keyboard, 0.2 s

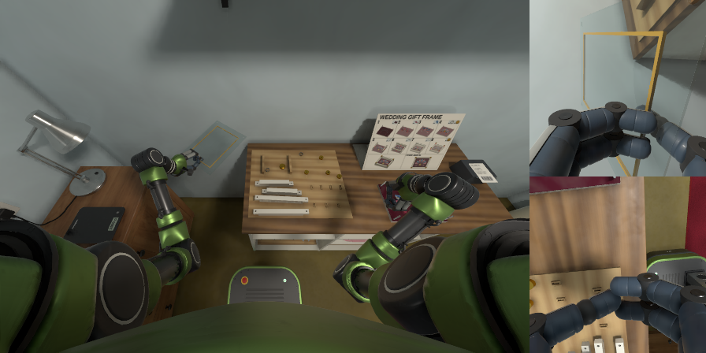R 471 622 276, 0 100 0, -1 0 -100, 0, tips 0 -6 128, 12 3 130, -12 4 130. L -294 636 509, 54 39 75, -23 92 -31, 0, tips 0 24 145, 12 19 116, -12 19 116. Base. Head 0 57. Camera 1625, 0 85 53, 100 0 0

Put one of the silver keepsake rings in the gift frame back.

L> a44 r12 s12 q11
